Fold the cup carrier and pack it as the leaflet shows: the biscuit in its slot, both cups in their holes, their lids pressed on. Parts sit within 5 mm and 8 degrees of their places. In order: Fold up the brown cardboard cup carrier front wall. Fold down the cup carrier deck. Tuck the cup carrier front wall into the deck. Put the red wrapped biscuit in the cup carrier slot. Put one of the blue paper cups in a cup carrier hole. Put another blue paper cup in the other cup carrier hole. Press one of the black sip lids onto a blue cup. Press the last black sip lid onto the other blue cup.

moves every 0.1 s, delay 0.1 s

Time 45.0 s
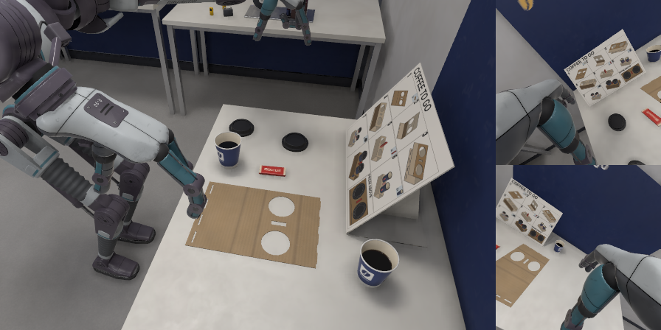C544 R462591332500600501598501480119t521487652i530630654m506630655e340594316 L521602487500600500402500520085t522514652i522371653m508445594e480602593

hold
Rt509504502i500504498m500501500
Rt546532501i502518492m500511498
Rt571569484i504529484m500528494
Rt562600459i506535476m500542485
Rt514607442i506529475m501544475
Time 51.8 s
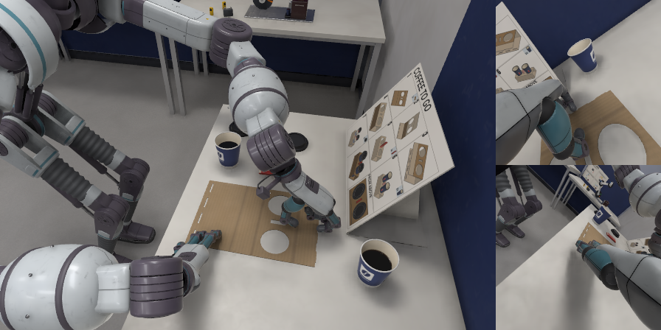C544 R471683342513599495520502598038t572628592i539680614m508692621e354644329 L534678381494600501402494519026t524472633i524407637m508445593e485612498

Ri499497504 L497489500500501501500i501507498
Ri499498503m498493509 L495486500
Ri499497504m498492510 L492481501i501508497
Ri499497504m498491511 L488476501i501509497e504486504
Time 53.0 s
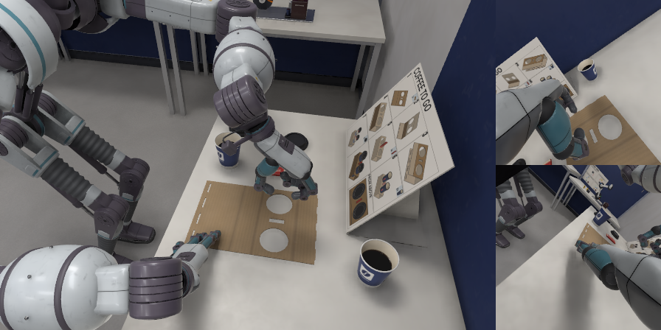C544 R471683342513599496519501598035t572628592i537677620m507690625e354644330 L517651384494600500402494520023t524472633i525412635m508445593e489600505

R501506499 L521492495t499509508i498491508
Ri502499501 L538498489500500499500t496510514i497491513
L549505485500500497500t498509515i498493515e495497481
L552509482499500496500t500510511i499490511e493498476
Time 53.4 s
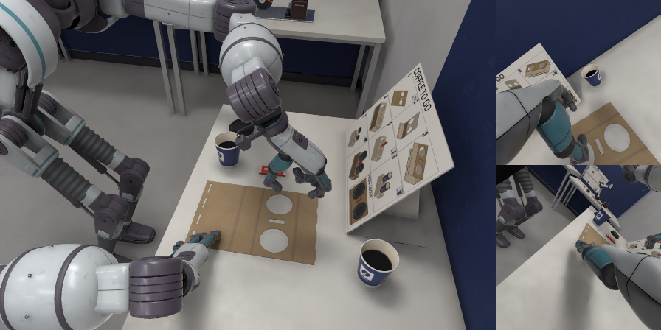C544 R471683342513599496519501598035t572628592i537677620m507690625e354644330 L527648382495600501402495520040t522483645i522401646m508445593e488597503

L553511481499500495500t502509505e490500472
L552512478498500494500t502509502i500489502e486502467
Ri502499501 L548515473498500492500t500511501i500488500e481505460
Rm496490510 L542518468497500489500t500513501i500487500e476507454
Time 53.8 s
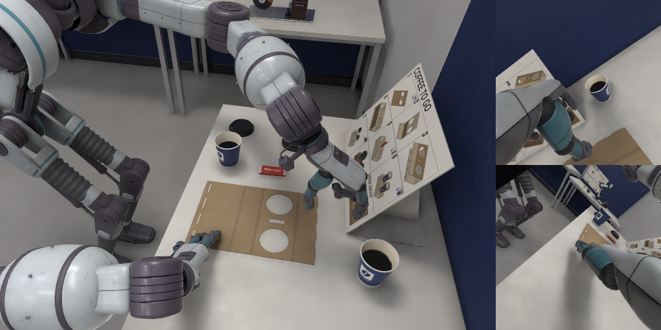C544 R471683342513599496518501598035t572628592i537677620m507690625e354644329 L548652374500600500402500520057t523495653i521388655m508445593e484597490

L531525471497500489500t499512500i500489499e476512459
L518534482498500492500t498511498i500491498e482517474
L508538493499500495500t499508498i500493498e490520488
L504530498
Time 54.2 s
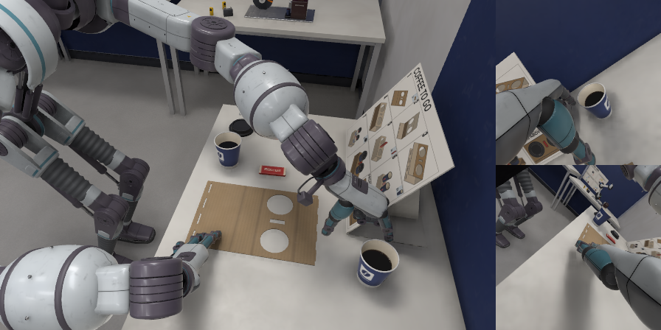C544 R471683342513599496519501598035t572628592i538677619m506690625e354644329 L559663365510599498403510520080t522510653i521374654m508445593e474601473

L501519499
Ri501500501m497490510
hold
hold
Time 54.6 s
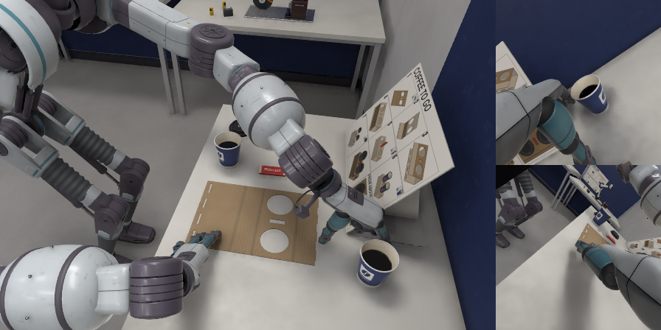C544 R471683342513599496518501598035t572628592i538678619m506690625e354644329 L560670364512599498403512520086t522514652i521370653m508445593e473606472

Ri501500500
Rm498490511
L501502499
L501503499
Ri500500499
L501502499
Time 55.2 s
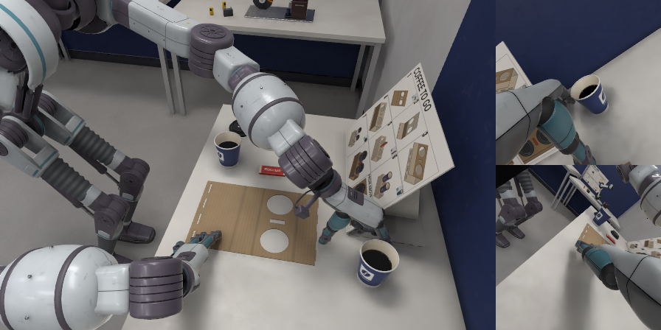C544 R471683342514599496518501598036t572628592i539678619m506690626e354644329 L560670364512599497403512520086t522514652i521370653m508445593e473606472

hold
Ri499499501
Lt500494502i500502501
L499501501t500490502i500505502
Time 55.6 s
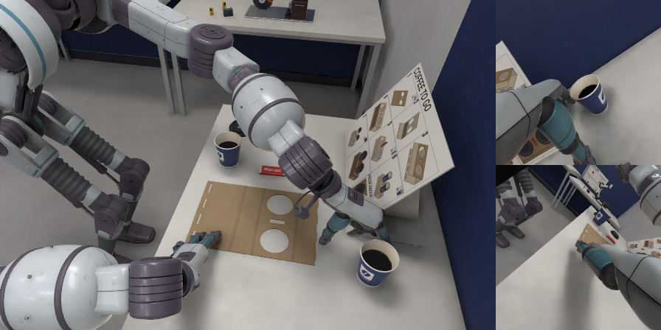C544 R471683342514599496518501598036t572628592i538678619m506690626e354644329 L560670364512599497403512520085t522514652i521370653m508445593e472606472

Rm499490511 L496500504500500501500t500488501i500508502
L492499508500499503500t500488500i500510501
Rm499490510 L488499511501499504500t499491499i500510500
Rm499491509 L484499515501500505500t499491500i500510500
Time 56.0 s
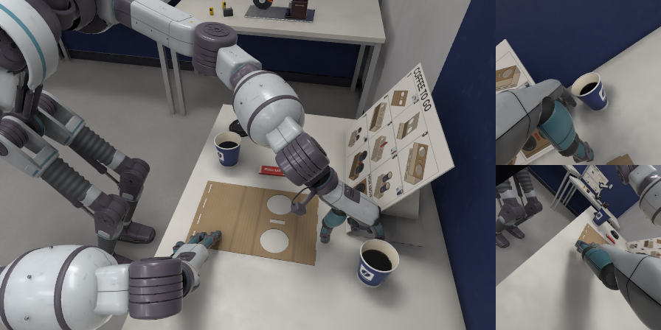C544 R471683342514599496519501598035t572628592i538677619m506690626e354644329 L557669367510599497402511519065t522499654i521381655m508445593e475606476

L479499518501500507500t500491500i500510500
Rm499490510 L476499522501500508500t501491497i500510500e516498531
Ri499499501 L474499522502500508500t501490490i500511494e514498529
L476500520502499507500t502490484i501511488e511499525
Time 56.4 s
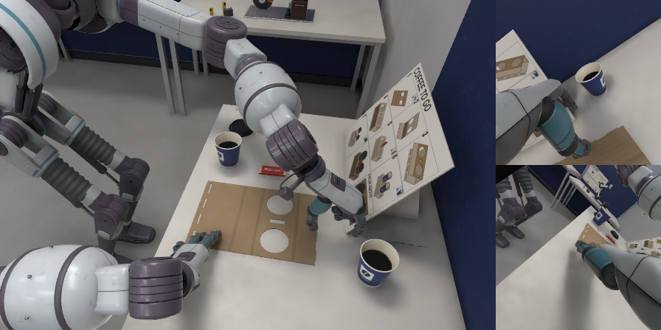C544 R471683342514599496519501598035t572628592i538677619m506690626e354644330 L548669375502600498402503519047t522487652i521394654m508445593e481607488

L479503516502499507500t502491483i503510484
Rm499490510 L486507511501500506500t502493489i503508486
Ri500500501 L491514507501500504500t500494495i501503492
L496519503i501503497
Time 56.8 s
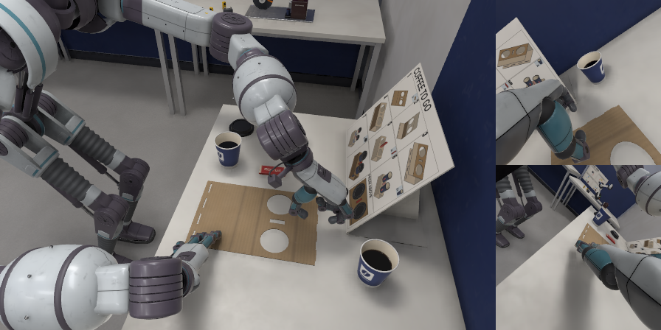C544 R471683342514599496519501598035t572628592i537677619m506690626e354644330 L539670381495600500402495519028t525475634i525408636m508445593e485607497

L499520500t500499499i500499500m500500499
Ri500501499 L499519500501500501500t500498499i500502500m500500497
L498515500t500502500i500502500m500501500
Ri501500500 L498510500t500500501i500501500m500500501
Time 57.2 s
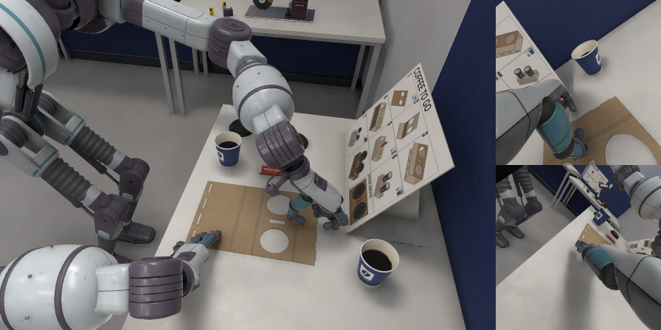C544 R471683342514599496519501598036t572628592i537678619m506690625e354644330 L538677382494600501402493518025t524472633i525409635m508445592e484612497

Ri501500499 L498508500t500497500i500503499m500501500
Ri500501499m499490511 Lt500499500i500501500m500500501
Li500502500m500500499
Ri500498502 L500503500i500499501m500500501
Ri500499501
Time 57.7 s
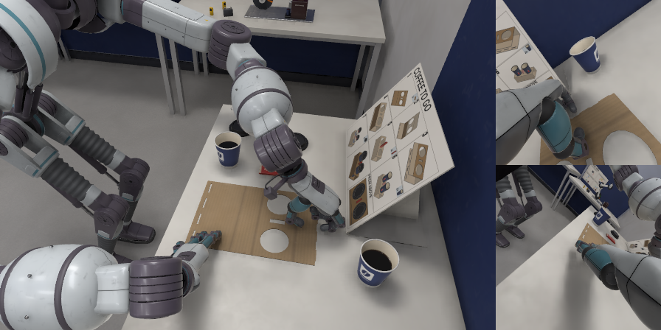C544 R471683342514599496519501598036t572628592i538680617m506690625e354644330 L537679382494600501402494519023t524472633i525412634m508446593e484613497

Ri500499500m499489511
Ri500499500 L498503500e501498501
Ri500499501 L496504500i499499501e502498503
L494504501e502500504
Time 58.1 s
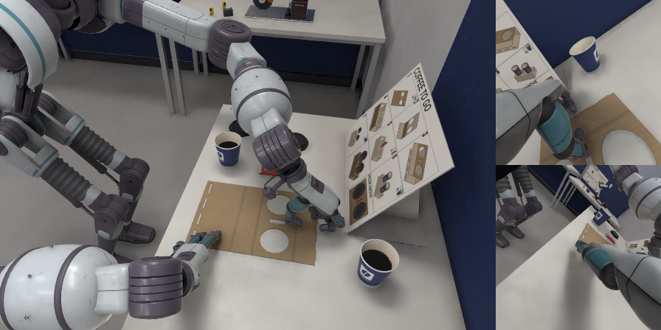C544 R471683342514599496519501598035t572628592i538677619m506690626e354644330 L537679382494600501402494518023t524472633i525411634m508446593e484613498

L493504502i499500502e501502504
L493504502
Rm500490510 L494503501
L494502501i500501501
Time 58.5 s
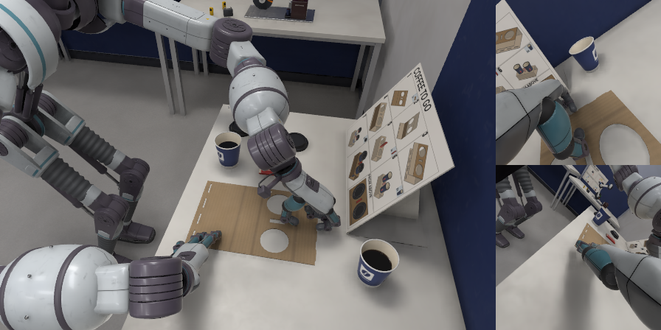C544 R471683342514599496519501598035t572628592i538677619m506689626e354644329 L534679382495600500402495518024t524472633i525409636m508446593e485613499

L496500501
L497497500i500505500
L497494500i501506499
L496488500i501507498
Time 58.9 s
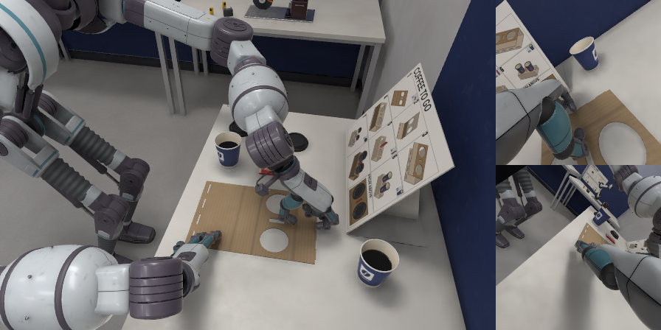C544 R471683342514599496519501598035t572628592i538677619m507690626e354644329 L533678383494600501402494518026t524472633i524407637m508446593e485613500

Rm498490511 L494484500i501508497
L490478500i501509497e504488504
L486474500i502510496e504485505
Rm496490510 L482470500i502511496e504484506
